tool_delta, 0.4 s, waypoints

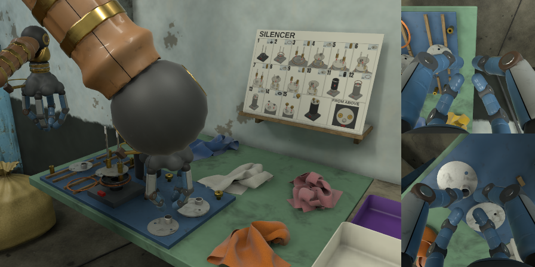R -84 465 792, 0 100 0, 54 0 84, 30, tips 0 -25 179, 25 0 178, 0 25 178, -24 0 178. L -519 368 1132, 0 100 0, -99 0 -13, 26, tips 0 22 179, 23 -1 178, 0 -23 179, -23 0 179. Base. Camera 540, 0 33 94, 100 0 0

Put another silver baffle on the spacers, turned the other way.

R498495540500500498501t500500500i500500500m500500500r500500500 L500500500500500500499t500499499i500500500m500500501r500500500 B500500500
